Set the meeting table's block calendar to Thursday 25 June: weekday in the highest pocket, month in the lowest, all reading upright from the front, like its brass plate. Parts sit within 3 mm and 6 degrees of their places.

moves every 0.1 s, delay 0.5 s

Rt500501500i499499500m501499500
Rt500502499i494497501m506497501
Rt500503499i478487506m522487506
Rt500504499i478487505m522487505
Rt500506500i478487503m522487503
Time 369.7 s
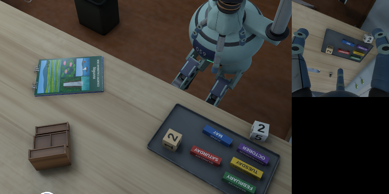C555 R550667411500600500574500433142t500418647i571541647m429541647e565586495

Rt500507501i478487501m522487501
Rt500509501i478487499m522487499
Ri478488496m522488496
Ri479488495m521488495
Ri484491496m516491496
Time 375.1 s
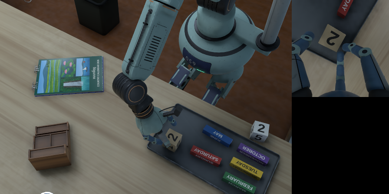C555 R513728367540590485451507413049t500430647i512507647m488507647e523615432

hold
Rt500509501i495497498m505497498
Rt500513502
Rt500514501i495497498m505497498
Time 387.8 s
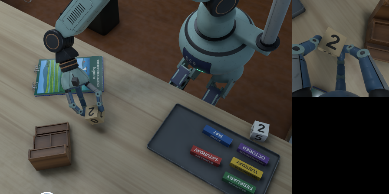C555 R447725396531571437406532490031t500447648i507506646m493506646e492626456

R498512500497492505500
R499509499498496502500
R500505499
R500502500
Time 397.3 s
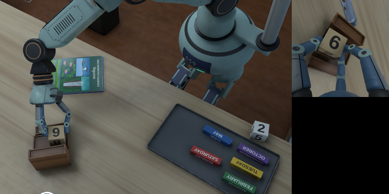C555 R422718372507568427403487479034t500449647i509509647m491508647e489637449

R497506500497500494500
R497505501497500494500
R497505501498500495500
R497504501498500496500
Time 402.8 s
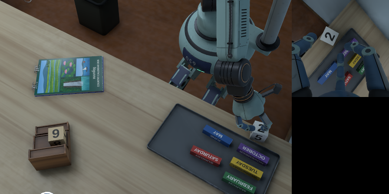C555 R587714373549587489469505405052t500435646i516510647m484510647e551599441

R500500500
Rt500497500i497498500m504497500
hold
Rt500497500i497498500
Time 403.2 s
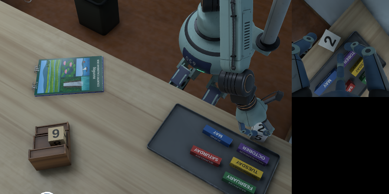C555 R589720373549587490470506405052t500435646i516510647m484510647e552601437

Rt500497500i497498500
Ri498499500
hold
hold
hold
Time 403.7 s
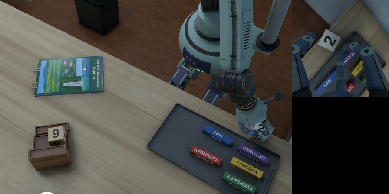C555 R589720373549587490470506405049t500432647i513508647m488507647e552601437

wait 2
R502507500
R504515500500500499500
R505519501
R505520501
R504516501
R503511500
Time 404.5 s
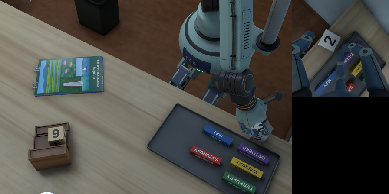C555 R589721373549587490470506405049t500430647i512507647m488507647e552601436

R502506500
hold
R500500500
hold
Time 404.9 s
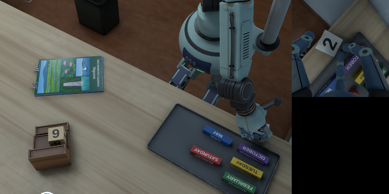C555 R591729373550586490470506405049t500430647i512507647m488507647e552605431

Rt500510501i495497499m505497499
Rt500514502
Rt500514501i495497498m505497498
Rt500514500i495497498m505497498
Rt500514500i495497498m506497498
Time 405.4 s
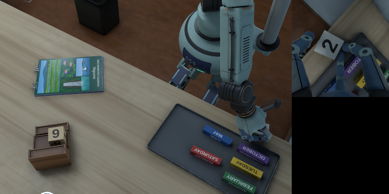C555 R591730373550586490470506405049t500430647i512507647m488507647e553606430

Rt500514499i495496497m506496497
Rt500514499i495494497m506494496
Rt500514499i495492496m505492496
Rt500514499i496491496m504491496
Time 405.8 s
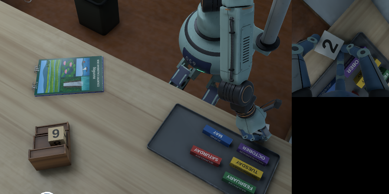C555 R591730373550586490470506405033t500444648i507505646m492505646e552606430

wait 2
R500490499
R500478499
R497467500499501500500
R491461502498504500500
R475464501499510501500
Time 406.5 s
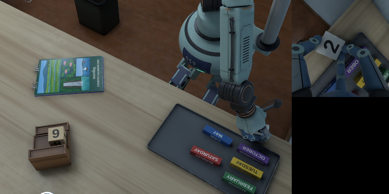C555 R591730373550586490470506405031t500447648i507506646m493506646e552606430

R458471500500515502500
R447484499503519502500
R444494499506521502500
R443498498507522502500
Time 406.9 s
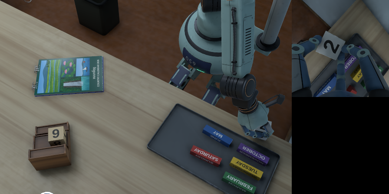C555 R590720373549586488469505405031t500447648i507506646m493506646e552599439

R443498499507522503500
R444498501507523503500
R445497501507524502500
R445497501507524502500
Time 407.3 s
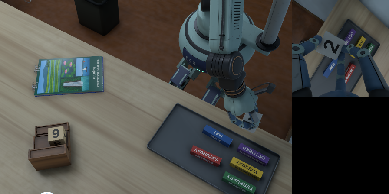C555 R572709373544587479447506415031t500447648i507506646m493506646e547595450

R445498501507524503500
R446498501507525503500
R447497500507525502500
R448497501506525502500
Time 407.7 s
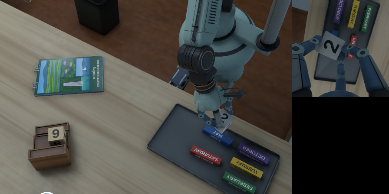C555 R547708373534591475422512439031t500447648i507506646m493506646e543594452

R448497501506525503500
R448497502506525503500
R448497502505525503500
R449497501504525503500
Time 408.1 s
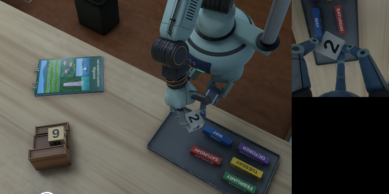C555 R523707374522594474405514472031t500447648i507506646m493506646e539595452

R449497501504525503500
R449497501503524504500
R451497501502524504500
R452497501502524505500
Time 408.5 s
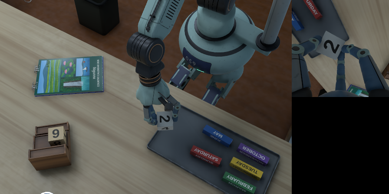C555 R501705375510597477401513509031t500447648i507506646m493506646e534598450

R450496500501523505500
R450497499500523505500
R451499498500522505500
R451498498499521506500
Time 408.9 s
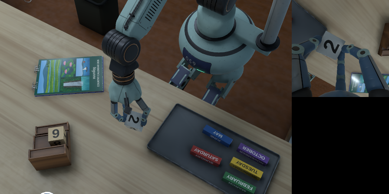C555 R478704376498598480411508544031t500447648i507506646m493506646e528602447

R452497497498520507500
R452498498497520507500
R452499497497519507500
R451499497496517507500
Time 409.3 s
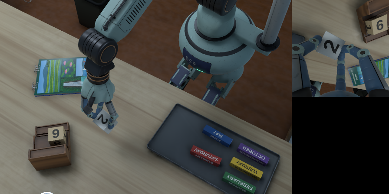C555 R457702377486598484431502573031t500447648i507506646m493506646e520608444

R451500496495515507500
R454504496496513506500
R461511496497511506500
R476522496498508504500
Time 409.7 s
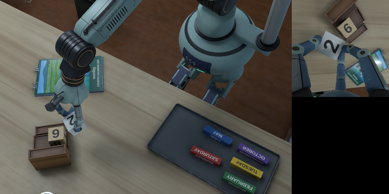C555 R435701376474596488456500590031t500447648i507506646m493506646e512617440

R490531496499504501500
R499530496
R502523498
R502512499
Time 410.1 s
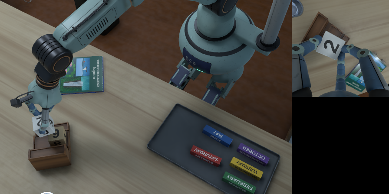C555 R415701375463592490477502597031t500447648i507506646m493506646e503629436

R501504500500500500500
hold
hold
R504504500501500500500
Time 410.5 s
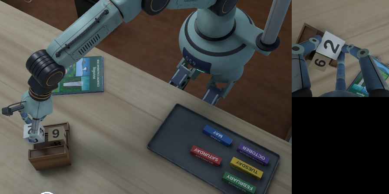C555 R411713374461592490482503598031t500447648i507506646m493506646e500636434

R507507500
R505508499
R502506500500500499500
R500504499
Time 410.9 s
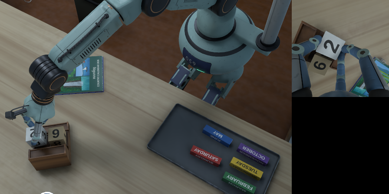C555 R411715374461592491482503598031t500447648i507506646m493506646e500636434

R499502498
R499501498
R499500498
R500502499499500502500
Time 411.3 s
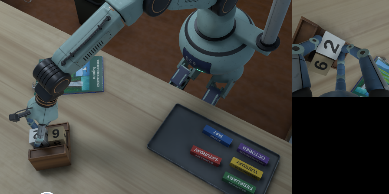C555 R413718374461592491482502598031t500447648i507506646m493506646e501636433

R502503500498500505500
R503504501497500506500
R503504502497500505500
R503505502498500504500
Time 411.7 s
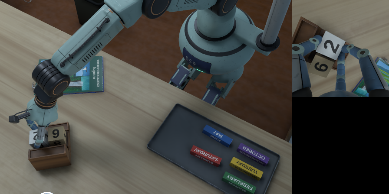C555 R412718373462592492482502598031t500447648i507506646m493506646e500637433

R504505502499500503500
hold
hold
hold
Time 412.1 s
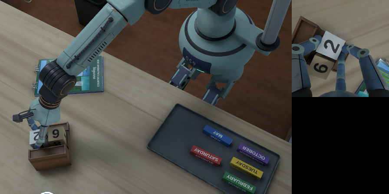C555 R413719374455588488482504598031t500447648i507506646m494506646e503632434

Rt500488499i503502500m497502500
hold
Rt500488499i503502500
Rt500492499i503502500m497502500
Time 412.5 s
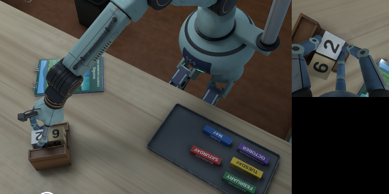C555 R414720374452587487482505598031t500447648i507506646m494506646e504631434

R500500499i503502500m497502500
Rt500497499i502501500m496502500
Rt500501500
Rt500505500
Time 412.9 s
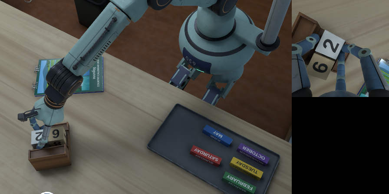C555 R414720374453587487482505598041t500438647i510507646m491507646e504631434

Rt500507501
Rm500499500
Rt500503500
Rt500502499
R500498501t500502499
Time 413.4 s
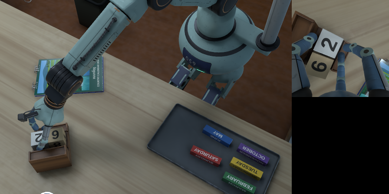C555 R414720374453587487482505598047t500436647i512509646m487510646e504631434

R500489500t500502499
R502478500t500501500
R509469499498500500500t500499500
R518466497496500500500i501499501
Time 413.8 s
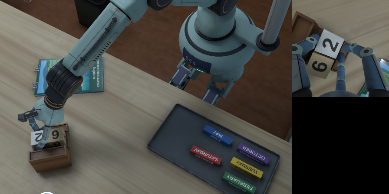C555 R414720374453587487482505598043t500442647i512509646m487509646e504631434

R533475496494500497500t500500501m500499501
R545488495492499495500t500501500
R550496494490500493500
R550500494489502493500
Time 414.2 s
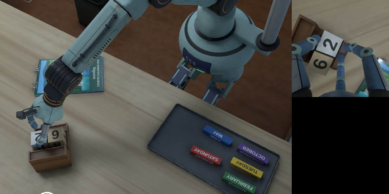C555 R415714374452587487482505598042t500444646i512509646m487509646e506626436

R550501494489503493500
R550500495488503493500
R549499495487504493500
R548500495486506493500
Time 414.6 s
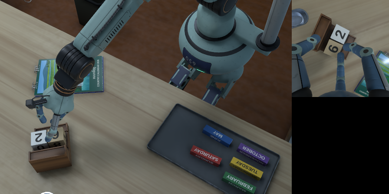C555 R430705372456587477482516597042t500443647i513508647m487508647e516613441

R548501495486507493500
R550501496486508493500
R552500496486508493500
R554500495486508494500
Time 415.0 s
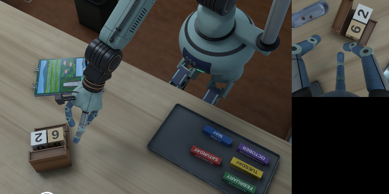C555 R452705368463585464489535593042t500444647i513508647m487508647e526604446

R555501495487508495500
R556502495488509495500
R555503494489509495500
R554504493490507496500
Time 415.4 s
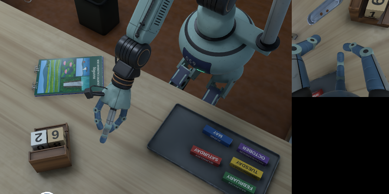C555 R473705366465579450503554584042t500444647i513508647m487508647e534597451

R553503494491506497500
R553502495491505497500
R554503495492505498500
R553503494493504499500
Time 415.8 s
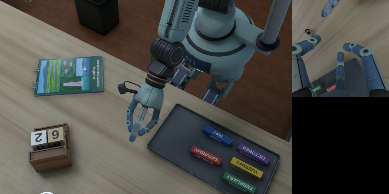C555 R497705364463571440518569570042t500444647i513508647m487508647e542594453

R553503494494503500500
R553503494495502500500
R554503493495501501500
R554502492495501501500
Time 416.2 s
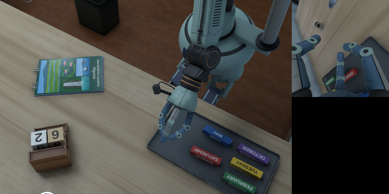C555 R520706361460564434527577558042t500444647i513508647m487508647e548594450

R555502492495501501500
R556503493495500502500
R554504494495499502500
R549507493496499501500
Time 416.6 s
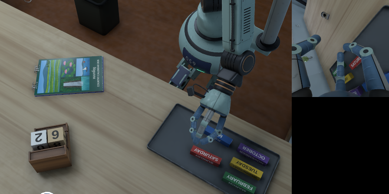C555 R543707358456558431529582550042t500444647i513508647m487508647e557597442

R534514491
R518521490500500501500
R505521491
R498518493500500500500
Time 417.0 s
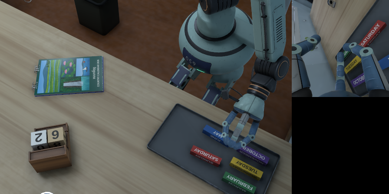C555 R567708355454551427527586543042t500444647i513508647m487508647e570602434

R496510496
hold
hold
R500500500
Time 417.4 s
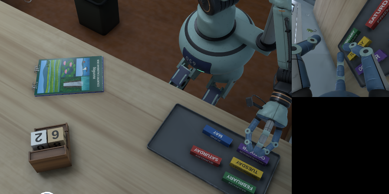C555 R580715351453549426526587542042t500444647i513508647m487508647e579609427

Rt500513500i505503499m495502499
Rt500513501
Rt500509503i511506504m488506504
Rt500517498i511506504m489506504
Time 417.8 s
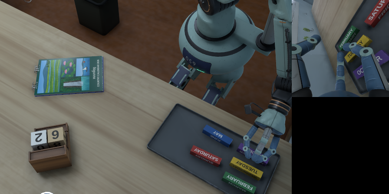C555 R579718349453549426526587541042t500444647i513508647m487508647e579611425

Rt500521495i511507503m489507503
Rt500521494i512507502m488507502
Rt500517494i512507502m488507502
Rt500514495i512507501m488507501
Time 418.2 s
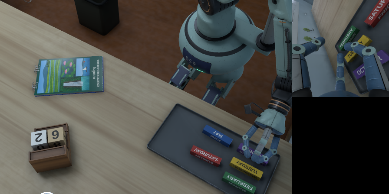C555 R579719349453549426526587541042t500456648i519511647m481511647e579611425

Rt500513495i512507500m488507500
Rt500512496i511506500m489506500
Rt500511495i511506499m489506499
Rt500511495i509505498m490506498
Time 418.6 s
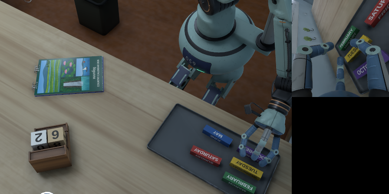C555 R579719349453549426526587541049t500480642i533520651m467519651e579611425

Rt500511495i508505498m491505498
Rt500510495i508505498m491505498
Rt500510494i509505497m491505497
Rt500510493i508505497m492505497
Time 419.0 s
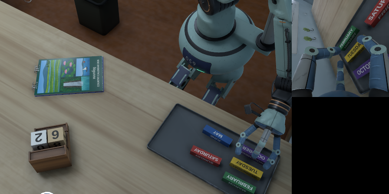C555 R579719349453549426526587541059t500496636i547527652m453527651e579611425

Rt500510493i506503498
Rt500509493
R500501500t500508490
R497507498t500504494
